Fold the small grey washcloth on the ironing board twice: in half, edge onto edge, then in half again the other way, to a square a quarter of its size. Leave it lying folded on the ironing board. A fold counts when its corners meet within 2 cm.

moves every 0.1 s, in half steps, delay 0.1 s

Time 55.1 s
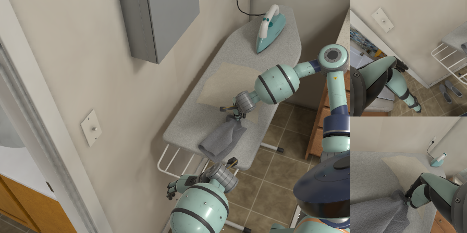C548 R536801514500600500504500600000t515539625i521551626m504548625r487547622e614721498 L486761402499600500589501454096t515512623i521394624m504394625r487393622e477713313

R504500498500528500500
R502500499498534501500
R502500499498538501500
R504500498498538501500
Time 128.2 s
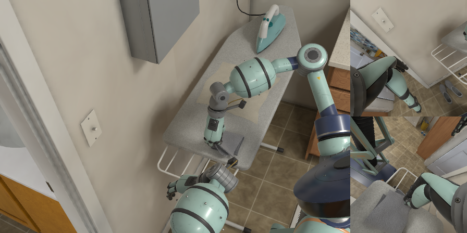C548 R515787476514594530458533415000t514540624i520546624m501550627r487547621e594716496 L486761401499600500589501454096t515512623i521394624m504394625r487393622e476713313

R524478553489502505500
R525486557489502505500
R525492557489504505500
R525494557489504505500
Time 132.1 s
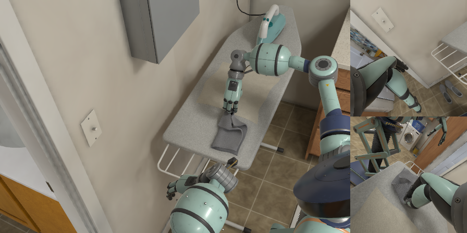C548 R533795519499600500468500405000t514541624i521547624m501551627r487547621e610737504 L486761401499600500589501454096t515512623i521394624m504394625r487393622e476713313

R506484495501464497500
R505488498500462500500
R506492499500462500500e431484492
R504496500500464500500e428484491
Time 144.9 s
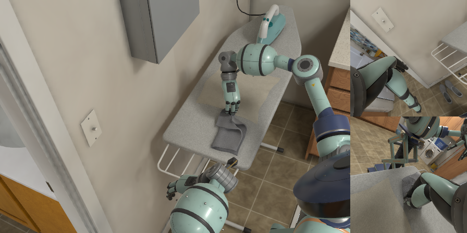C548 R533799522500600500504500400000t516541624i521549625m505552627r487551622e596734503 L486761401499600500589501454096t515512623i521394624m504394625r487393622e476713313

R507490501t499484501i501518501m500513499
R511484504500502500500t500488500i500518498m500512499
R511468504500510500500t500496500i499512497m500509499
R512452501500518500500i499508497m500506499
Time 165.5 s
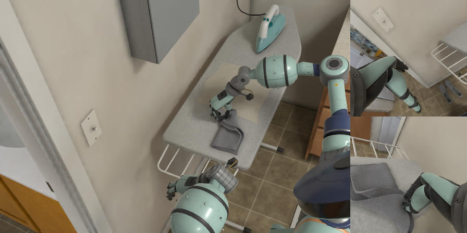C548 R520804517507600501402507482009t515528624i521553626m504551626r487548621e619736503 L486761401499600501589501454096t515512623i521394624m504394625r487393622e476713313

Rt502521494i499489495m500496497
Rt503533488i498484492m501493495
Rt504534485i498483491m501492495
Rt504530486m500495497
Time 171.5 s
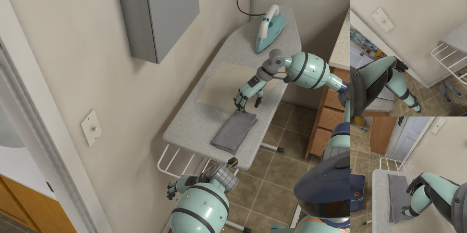C548 R545782508500600500408500460042t515518624i521575626m504575625r488576622e641761497 L487761402499600500589501454096t515512623i521394624m504394625r487393622e476713313

R455512448503468497500
R449514444503466497500
R448514442503464497500e414390512
R448514442503464497500e406408509
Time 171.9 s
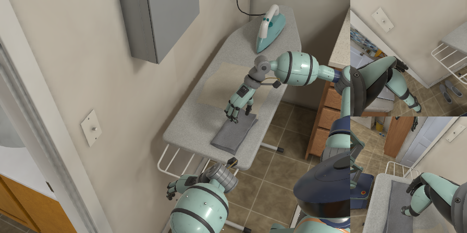C548 R535785498503600503419504442042t515518624i521575626m504575625r488576622e634745500 L486761401499600500589501454096t515512623i521394624m504394625r487393622e476713313

R451514445503464497500
R461514456503466497500
R471514465504470498500
R478520470502480499500
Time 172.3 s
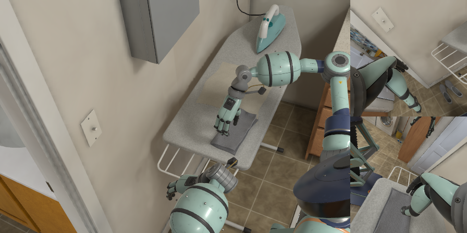C548 R525788488505600506437508423042t515518624i521575626m504575625r488576622e618730501 L486761401499600500589501454096t515512623i521394624m504394625r487393622e476713313

R480528474
R487538482500498500500
R495544489
R500542496
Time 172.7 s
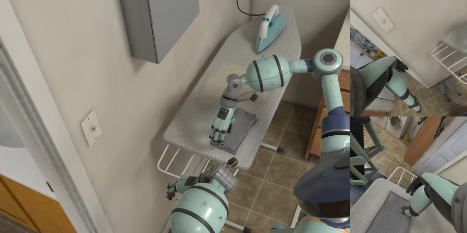C548 R520794483505600508444509417042t515518624i521575626m504575625r488576622e610728501 L486761401499600500589501454096t515512623i521394624m504394625r487393622e476713313

R502536499
R504520500
hold
R504498498
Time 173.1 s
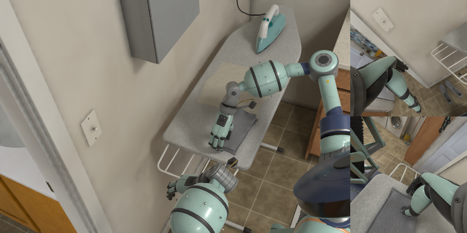C548 R520802482505600508444509417042t515518624i521575626m504575625r488576622e609730502 L486761402499600500589501454096t515512623i521394624m504394625r487393622e476713313

hold
R504498498
R504504498
R504510500
R504512500
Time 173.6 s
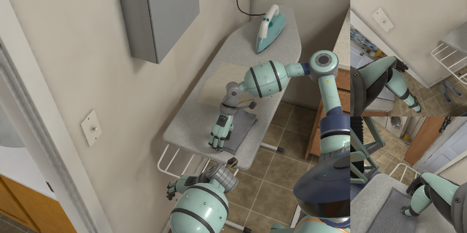C548 R520802482505600508444509417042t515518624i521575626m504575625r488576622e609730502 L486761401499600500589501454096t515512623i521394624m504394625r487393622e476713313

R504510500
R504508498
R504508500
hold
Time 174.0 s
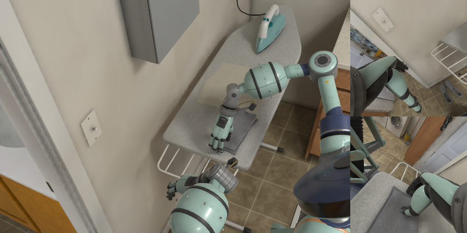C548 R520804482505600508444509417042t515518624i521575626m504575625r488576622e608730502 L486761401499600500589501454096t515512623i521394624m504394625r487393622e476713313

R504506500i500501500
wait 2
R505506502t500504500i500497500m500496500r500497500
R506506504t500505500i500496500m500495500r500495500
R509504505502500499500m500495500
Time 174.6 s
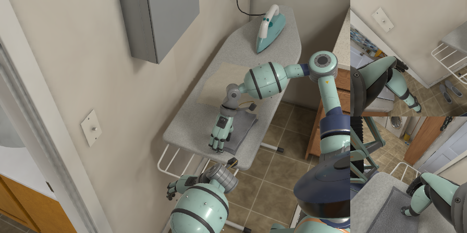C548 R520804482505600507444509417041t515518624i521575625m504575625r488575622e608730502 L486761401499600501589501454096t515512623i521394624m504394625r487393622e476713313

R510506507504500498500t500505500i500495500m500495500r500495500
R509504505t500505500i500496500m500495500r500495500
R509504505503500497500t500504500i500495500m500495500r500495500
R507506506t500505500i500495500m500494500r500495500
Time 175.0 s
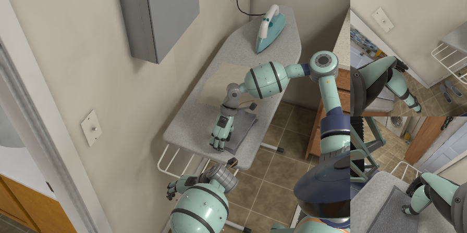C548 R520804483505600509444510418032t515523624i521571625m504568626r488569622e609730502 L486761401499600501589501454096t515512623i521394624m504394625r487393622e476713313

R507504506504500498500t500505500i500495500m500494500r500495500
R509504505t500505500i500495500m500494500r500495500
R510504507t500505500i500495500m500494500r500495500
R510504507t500505500i500495500m500494500r500495500
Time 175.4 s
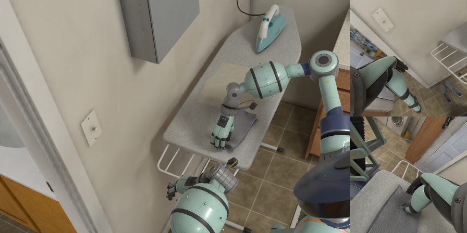C548 R521804484506599510444512418022t515527625i521566625m504562626r488563622e609730502 L486761401499600501589501454096t515512623i521394624m504394625r487393622e476713313

R509504505t500505500i500495500m500494499r500495500
R509504505t500505500i500495500m500493499r500495500
R510504507t500505500i500495500m500493499r500495500
R510504507t500506500i500494500m500493499r500495500
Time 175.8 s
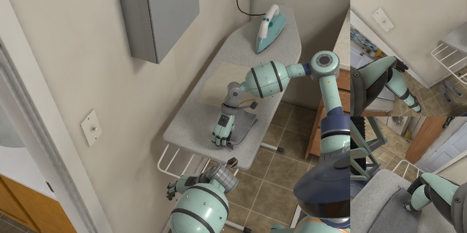C548 R522804485506599511445512418012t515532625i521560626m504557626r488557622e610730502 L486761401499600501589501454096t515512623i521394624m504394625r487393622e476713313

R510506507t500506500i500494500m500497499r500495500
Rt500501499i500492499r500495500
R507504506i500491499r500495500
Rt501515495i499490496m501491496
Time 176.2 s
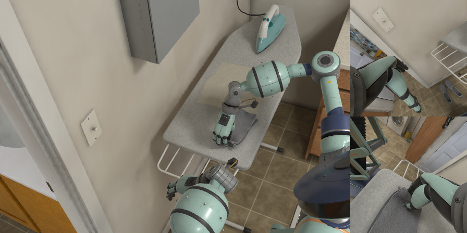C548 R522804486506599511445512418008t515534625i521558627m503557627r488551622e610731502 L486761401499600501589501454096t515512623i521394624m504394625r487393622e476713313

Rt503528490i498485493m501488495
Rt504536484i498480490m501486493
hold
R504504500
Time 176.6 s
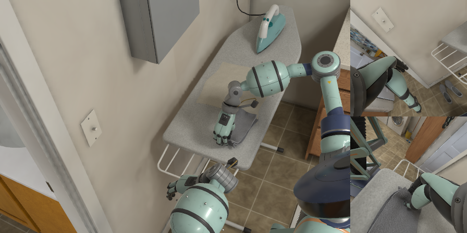C548 R522804486506599511445512418003t515537624i520556626m503556627r488547622e611731502 L486761401499600500589501454096t515512623i521394624m504394625r487393622e476713313

hold
hold
R498486490496500502500
R492474482491500504500
R487468475491500504500
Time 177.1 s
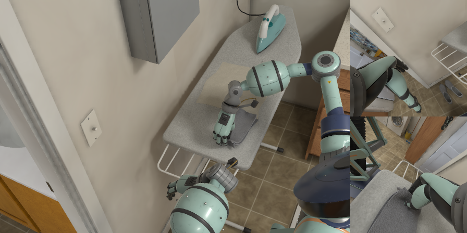C548 R522803486506599510444511418003t514538624i519556626m502556627r488547622e611731502 L486761401499600500589501454096t515512623i521394624m504394625r487393622e476713313

R484466470493500503500
R481468462
R478472461
R481478467
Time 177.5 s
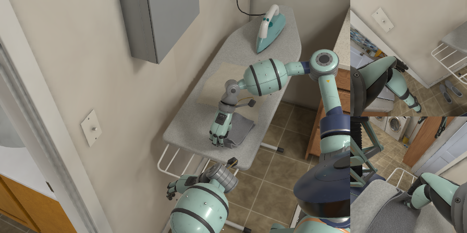C548 R517796478504600505444506417003t514538624i519556626m502556627r488547622e608728502 L486761401499600500589501454096t515512623i521394624m504394625r487393622e476713313

R486484473
R495490485
hold
R504498498
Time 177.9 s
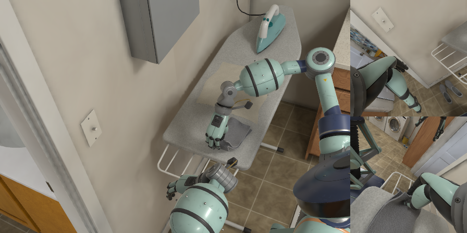C548 R514794474504600505444506417003t514538624i519556626m502556627r488547622e604725501 L486761401499600500589501454096t515512623i521394624m504394625r487393622e476713313

hold
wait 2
R513494514497502503500
R522490530495504504500
R528490538494504505500
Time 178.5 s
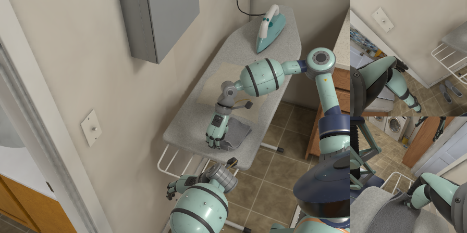C548 R515793475503600504444505417003t514538624i519556626m502556627r488547622e606726501 L486761401499600500589501454096t515512623i521394624m504394625r487393622e476713313

R529490540494504505500
R527492536
R524496533
R524500529
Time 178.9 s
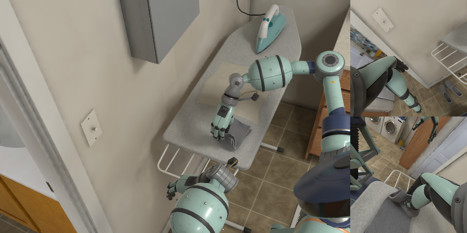C548 R520792483499600500442499419003t514538624i519556626m502556627r488547622e614731502 L486761402499600500589501454096t515512623i521394624m504394625r487393622e476713313

R521500523
R515498513
hold
hold
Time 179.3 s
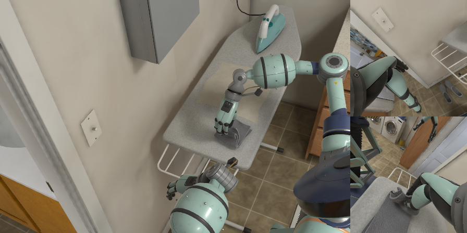C548 R523792488499600500442499419003t514538624i519556626m502556627r488547622e617733502 L486761402499600500589501454096t515512623i521394624m504394625r487393622e476713313

hold
R504500498
hold
R512502508
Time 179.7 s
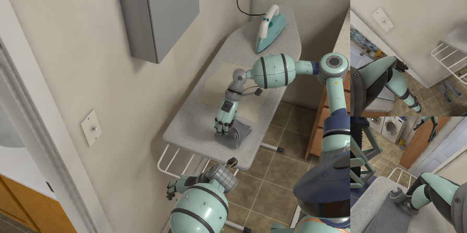C548 R523792488500600500442500419003t514538624i519556626m502556627r488547622e617733502 L486761401499600500589501454096t515512623i521394624m504394625r487393622e476713313

R521504521
R526510528
R525514526
R521518521
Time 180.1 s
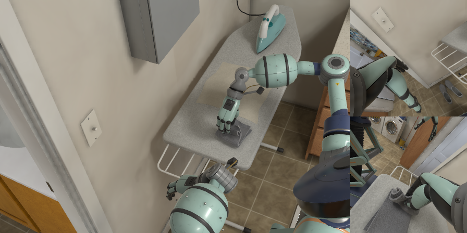C548 R526793492500600500442500419003t514538624i519556626m502556627r488547622e619736502 L486761401499600500589501454096t515512623i521394624m504394625r487393622e476713313

R516518517
R513512510
hold
hold
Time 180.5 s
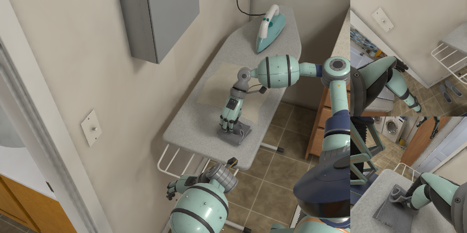C548 R529797496500600500442500419003t514538624i519556626m502556627r488547622e621738503 L486761401499600500589501454096t515512623i521394624m504394625r487393622e476713313

R504498498
hold
R502496499500494500500
R503492501501488497500
R503492503501484497500
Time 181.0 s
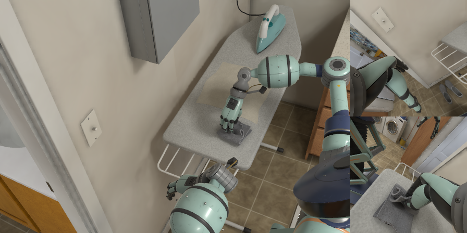C548 R529797496500600500442500418003t514538624i519556626m502556627r488547622e621738503 L486761401499600500589501454096t515512623i521394624m504394625r487393622e476713313

R502496505500484500500
R503500503500484500500
R503502503500488500500
R503502501500494500500
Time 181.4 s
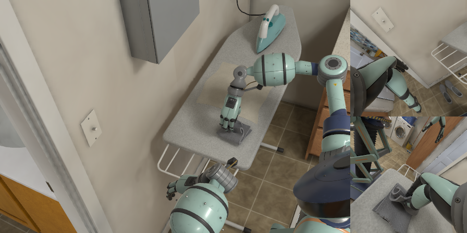C548 R528796497500600500452500412002t514538624i519556626m502555627r488547622e617736503 L486761401499600500589501454096t515512623i521394624m504394625r487393622e476713313

R504500500500498500500
hold
hold
hold
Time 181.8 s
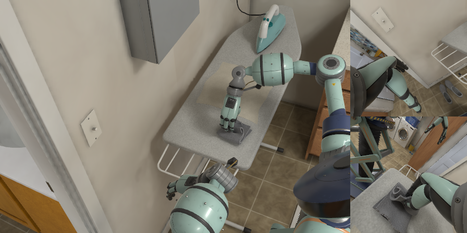C548 R529797498500600500456500410002t515538624i519556626m502555627r488547622e616736503 L486761401499600500589501454096t515512623i521394624m504394625r487393622e476713313

R504496500t503525489i501484493m502491495r499504501
R505496502t501504497i502502498m502506498r499517502
R506496504t500483501i501518500m501518500r498529502
R506496504t499477501i499515499m501521499r500522500
R508496503t499476501i499519499m500515499r501510498
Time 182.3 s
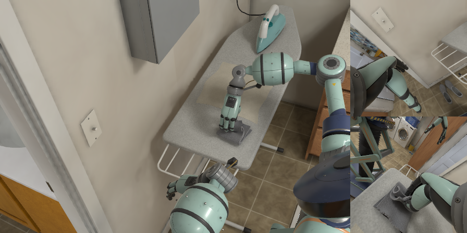C548 R529797499500600500456500410019t515532624i521565626m504567626r486568624e616736503 L486761401499600500589501454096t515512623i521394624m504394625r487393622e476713313

R508496503t500489500i500509499r501506498
R506496504t500497500i500504500
R507496506t500501500
hold
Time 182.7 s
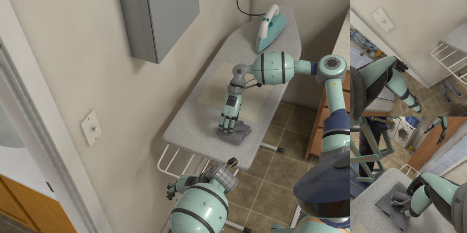C548 R529796500500600500456500410047t515516624i521577625m504577625r487576622e617736503 L486761401499600500589501454096t515512623i521394624m504394625r487393622e476713313

R505498502
R504498500
hold
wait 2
R511498510
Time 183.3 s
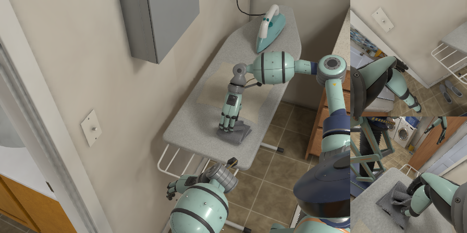C548 R530796501500600500456500410045t515517624i521577625m504577625r487577622e617736503 L486761401499600500589501454096t515512623i521394624m504394625r487393622e476713313

R518498520
R520498526
R520498526
R519494529500502500500
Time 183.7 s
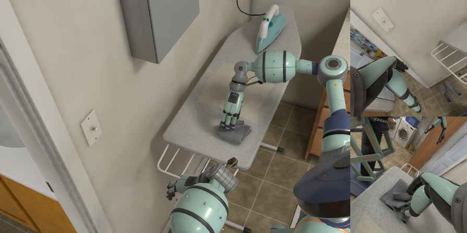C548 R531796503500600500456500410045t515517624i521577625m504577625r487577622e618737503 L486761401499600500589501454096t515512623i521394624m504394625r487393622e476713313

R523492531500506500500
R524492533500506500500
R524492535500506500500
R526492539502506499500
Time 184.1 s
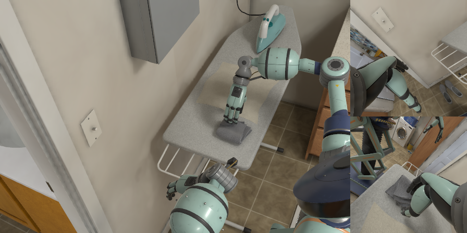C548 R536795511500600500453500412045t515517624i521577625m504577625r487577622e620738503 L486761401499600500589501454096t515512623i521394624m504394625r487393622e476713313

R527490541502508499500
R528480538500510500500
R525468532500514500500
R522446519500518500500
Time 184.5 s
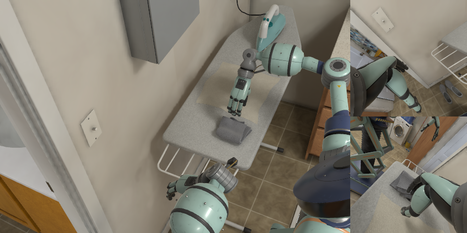C548 R540793520500600500448500414045t515517624i521577625m504577625r487577622e622739503 L486761401499600500589501454096t515512623i521394624m504394625r487393622e476713313

R519430503500522500500
R523434488500528500500
R530450480500532500500
R536462473500534500500
